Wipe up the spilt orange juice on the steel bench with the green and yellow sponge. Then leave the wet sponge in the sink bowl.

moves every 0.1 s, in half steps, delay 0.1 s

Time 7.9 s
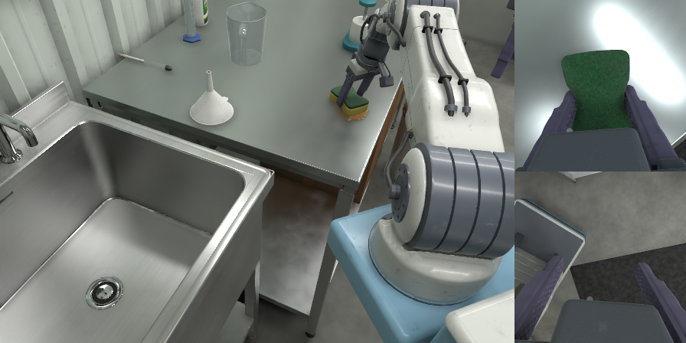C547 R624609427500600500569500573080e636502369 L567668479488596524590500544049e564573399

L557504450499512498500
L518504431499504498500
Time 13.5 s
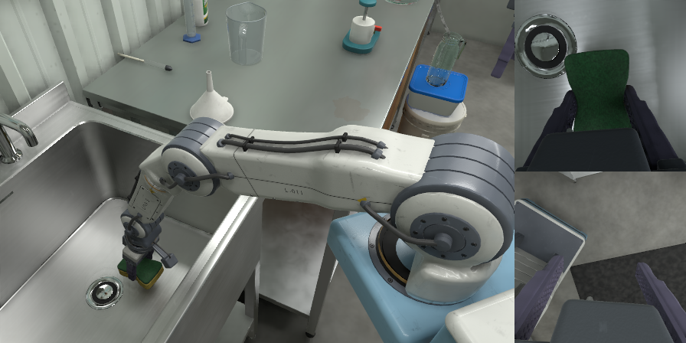C547 R624609427500600500569500573080e636502369 L432729384478597512548500588049e483605356

L500560500
L500538500
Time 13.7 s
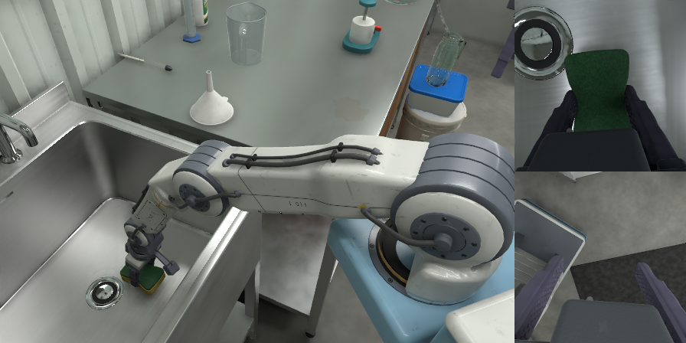C547 R624609427500600500569500573080e636502369 L432735384477597512548500588049e486614354

L500520500
hold
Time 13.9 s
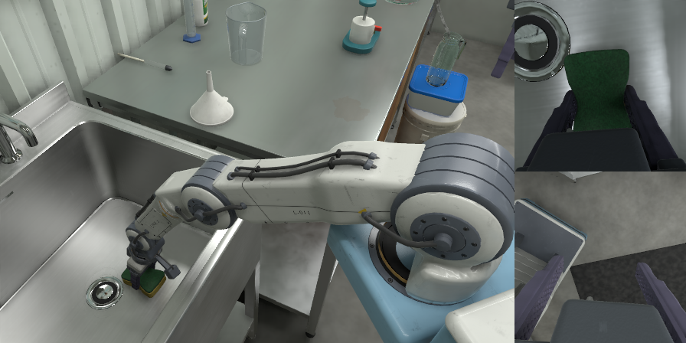C547 R624609427500600500569500573080e636502369 L432738384477597513548500588049e488620353

hold
hold
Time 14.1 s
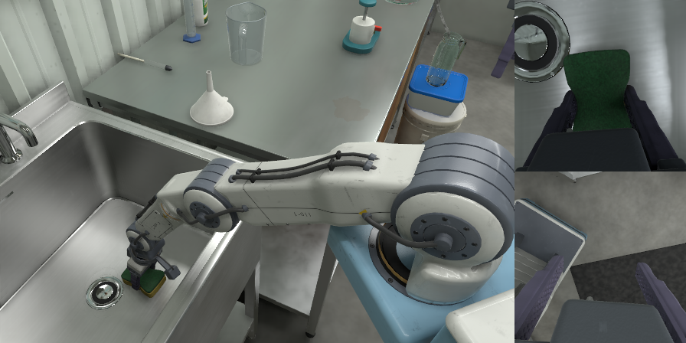C547 R624609427500600500569500573080e636502369 L432739384477597513548500588049e489622353

hold
L502502499500500500531
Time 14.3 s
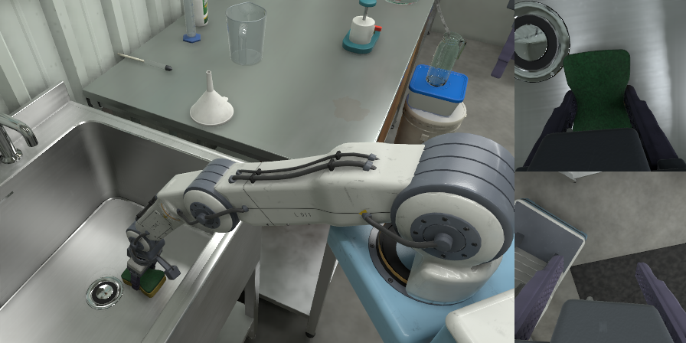C547 R624609427500600500569500573080e636502369 L432739384477597513548500588049e489622353

hold
hold
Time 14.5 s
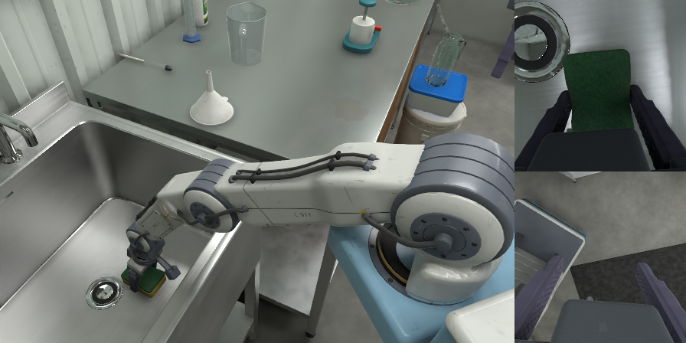C547 R624609427500600500569500573080e636502369 L432739384477597513548500588076e489622353

hold
L498488501
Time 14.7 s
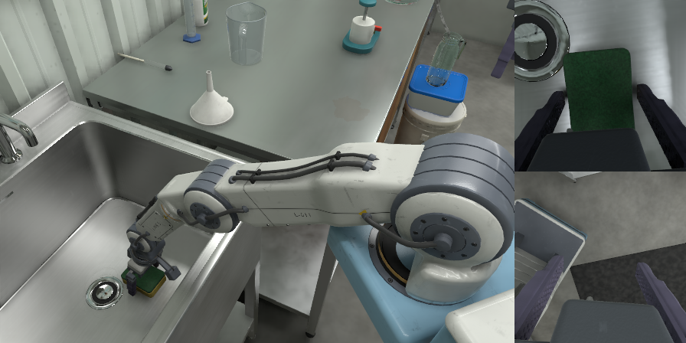C547 R624609427500600500569500573080e636502369 L432739384477597513548500588080e489622353

L498466501
L498434501
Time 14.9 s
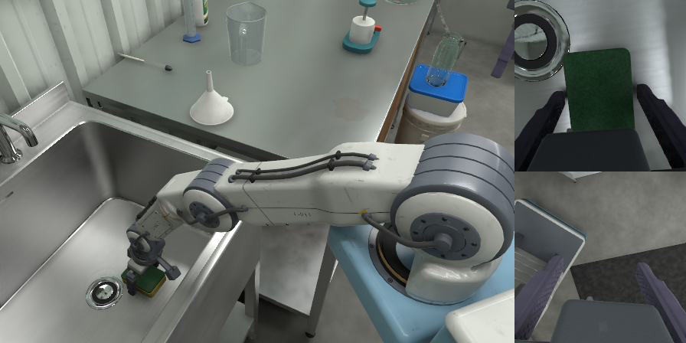C547 R624609427500600500569500573080e636502369 L432739384477596513548500588080e489622353

L500402500
L502378499
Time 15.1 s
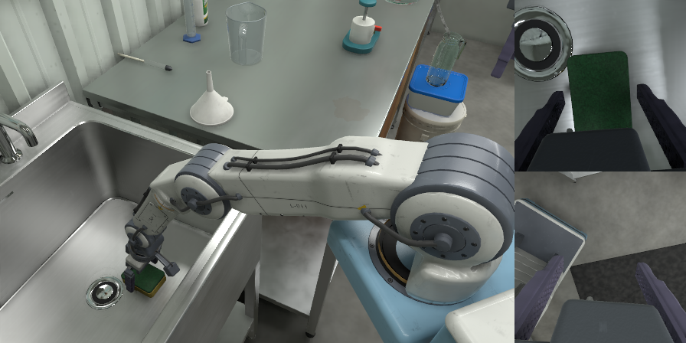C547 R624609427500600500569500573080e636502369 L432733384477596513548500588080e486616354

L502364499
L502356499
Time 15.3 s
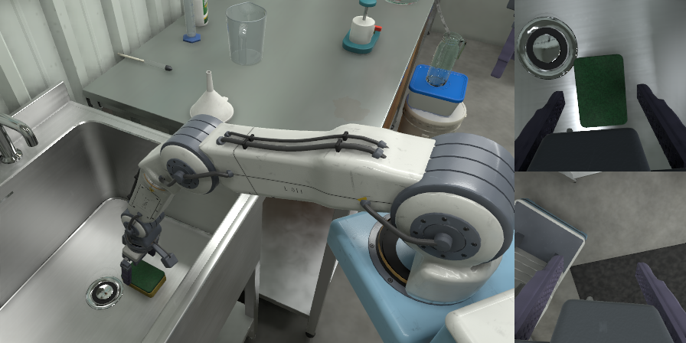C547 R624609427500600500569500573080e636502369 L432724384477596513548500588080e482604356

L502352499
L502350499
